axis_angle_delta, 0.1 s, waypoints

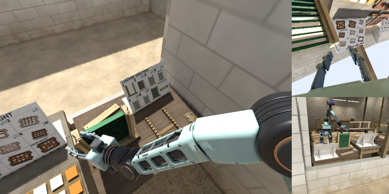R 647 373 411, 75 54 -39, -53 84 13, 60. Base. Camera 355 241 948, 51 -34 -79, -54 -84 1

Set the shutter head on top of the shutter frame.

position: 0.5 -6.0 1.5; rotation: -0.39 0.92 0.08 15.1
base: 0.0 0.0 0.0
